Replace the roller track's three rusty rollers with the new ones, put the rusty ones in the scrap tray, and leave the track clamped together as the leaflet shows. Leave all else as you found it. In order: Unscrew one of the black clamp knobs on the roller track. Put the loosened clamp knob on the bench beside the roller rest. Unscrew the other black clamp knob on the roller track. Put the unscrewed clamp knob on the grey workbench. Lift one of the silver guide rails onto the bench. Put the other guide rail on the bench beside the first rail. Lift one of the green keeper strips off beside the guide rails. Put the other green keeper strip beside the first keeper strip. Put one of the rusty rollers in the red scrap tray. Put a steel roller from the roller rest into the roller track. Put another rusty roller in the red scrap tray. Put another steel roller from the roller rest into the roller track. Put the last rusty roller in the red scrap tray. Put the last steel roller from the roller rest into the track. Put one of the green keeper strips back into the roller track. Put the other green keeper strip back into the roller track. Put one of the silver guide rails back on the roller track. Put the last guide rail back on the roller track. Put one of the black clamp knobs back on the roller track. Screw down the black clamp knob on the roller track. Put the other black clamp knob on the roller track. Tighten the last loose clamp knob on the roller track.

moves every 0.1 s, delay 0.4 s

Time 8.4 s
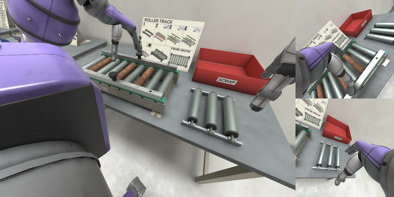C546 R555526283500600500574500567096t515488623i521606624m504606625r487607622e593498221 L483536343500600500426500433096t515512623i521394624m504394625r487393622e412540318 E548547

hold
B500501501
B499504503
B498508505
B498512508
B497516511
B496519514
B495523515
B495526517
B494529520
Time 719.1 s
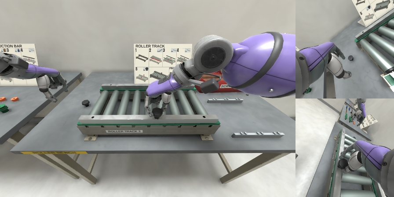C539 R506566310500600500404500527010t497528625i533562625m506544570r490541562e597530277 L408561330500600500500500400034t515487624i515420626m506457574r490460566e374534242 E500539

Ri494491497
Rt510510499
Rt510510499
hold
Rt506512499
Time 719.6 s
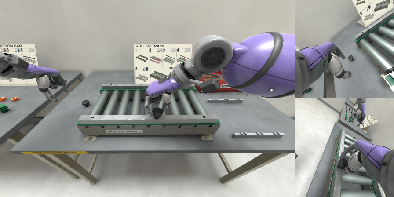C538 R509563312500600500403500526013t499526625i531564625m506544570r490541562e600527281 L411559331500600500501500400034t515487624i515420626m506457574r490460566e378531243 E500539

Rt502506499i499495498
Rt498499500i502502500
Rt497497500i502504500
Rt501495500i498506500
Rt508494500i493507500
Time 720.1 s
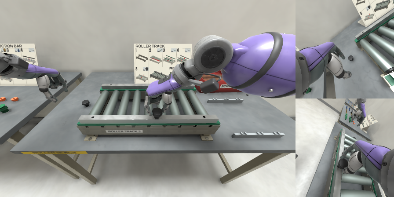C538 R509563312500600500403500526015t501525625i529565625m506544570r490541562e600527281 L411559331500600500501500400034t515487624i515420626m506457574r490460566e378531243 E500539

Rt514494500i488506500
Rt514496500i487503500
Rt499501500i501500500m500500501
Rt503501500i497501500m500499504r500499503
Rt502501500i497501500m500499505r500499504
Rt506506500i494501500
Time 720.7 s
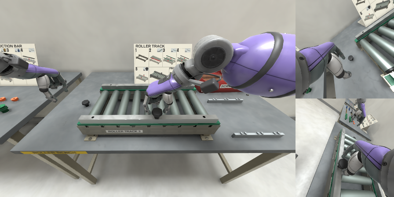C538 R509563312500600500403500526025t506519625i524573625m506544570r490541562e600527281 L411559331500600500501500400034t515487624i515420626m506457574r490460566e378531243 E500539

Rt503507500i498496500
Rt501503500i499495500
Rt501500500i500494500
Rt501503499i500499499
Rt501508499i501495499m500500499
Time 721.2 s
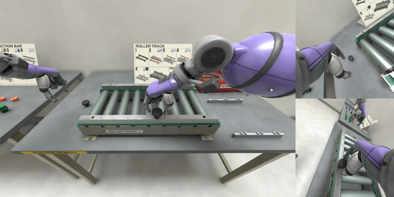C538 R509563312500600500403500526025t514519625i515575626m506543574r490540565e600527281 L411559331500600500501500400034t515487624i515420626m506457574r490460566e378531243 E500539

Rt501513497i501492498m500500497r500500497
Rt501516497i501489498
Rm500500497r500500497
Rt501514497i501489498m500500497r500500497
Rm500500497r500500497
Rm500500497
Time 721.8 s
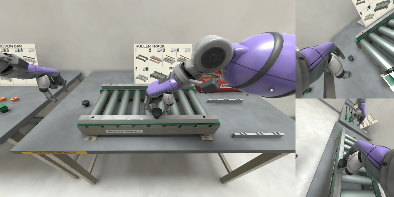C539 R506566310500600500404500527021t515521625i515571625m507543573r490540564e597530277 L408561330500600500500500400034t515487624i515420626m506457574r490460566e374534242 E500539

Rm500500497r500500497
hold
Rm500500497r500501497
hold
hold
Rm500501498r500501499
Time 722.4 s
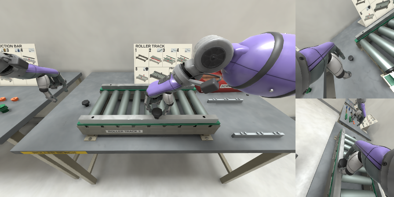C539 R506566310500600500404500527020t514522625i515571625m507543568r490540560e597530277 L408561330500600500500500400034t515487624i515420626m506457574r490460566e374534242 E500539

hold
hold
Rm500501499r499501499
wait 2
Rt501507499i501493499m500499501r500499501
Rt500496500i500504500m500499503r501499502
Rt498495500i501505500r501499503
Rt492497500i507503500m500500503r500499503
Rt485502500i514498500m500500502
Rt482507500i517493500m500500502r500500502
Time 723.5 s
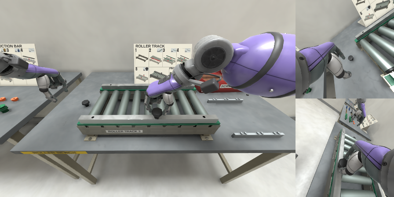C539 R506566310500600500404500527021t514521625i515571625m507545563r489543556e597530277 L408561330500600500500500400034t515487624i515420626m506457574r490460566e374534242 E500539

Rt487509500i513492500m500500502
Rt496511500i504491499r500500502
Rt506513500i497488498
Rt510514500i493487497m500500501
Rt512509500i494491498
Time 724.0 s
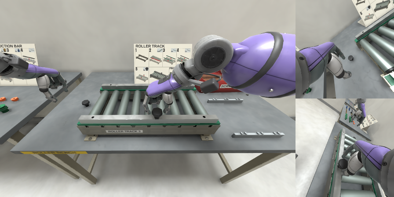C538 R509563312500600500403500526024t500519625i528572625m507544567r490541559e600527281 L411559331500600500501500400034t515487624i515420626m506457574r490460566e378531243 E500539

Ri493492498
Rt512507499i493492497m500500501
Rt512508499i492492497
Rt513509498i492492496r500500501
Rt514510498i492492497
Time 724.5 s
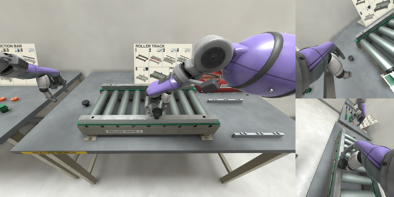C539 R506566310500600500404500527010t497529625i532563625m507544569r490541561e597530277 L408561330500600500500500400034t515487624i515420626m506457574r490460566e374534242 E500539

Rt514511497i493491497
Rt513512497i493490497
Rt511513497
Rt505500500i496502500
Rt503497500i499505501
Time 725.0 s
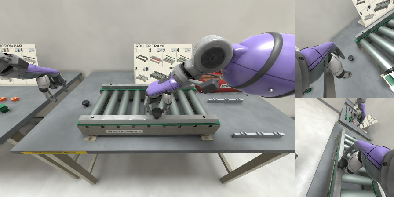C538 R509563312500600500403500526018t504523625i524568625m507544570r490541562e600527281 L411559331500600500501500400034t515487624i515420626m506457574r490460566e378531243 E500539

Rt501496500i500506501
Rt496498500i504503500
Rt488501500i511499500
Rt483506500i517494500
Rt484508499i516492499
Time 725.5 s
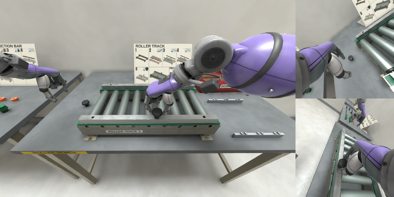C539 R506566310500600500404500527023t514520625i515571625m507544570r490541562e597530277 L408561330500600500500500400034t515487624i515420626m506457574r490460566e374534241 E500539

Rt492509499i508491499
Rt502512500i499489498
Rt508514500i493487498
Rt511510501i493490498
Rt511508500
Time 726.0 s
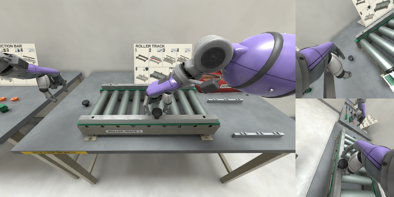C538 R509563312500600500403500526020t498522625i532570626m507544570r490541562e600527281 L411559331500600500501500400034t515487624i515420626m506457574r490460566e378531243 E500539

R500501500t512508500i494492497
Rt512508499i493492497
Rt513509499i492492497
Rt514509498i491492497
Rt514510498i491491497
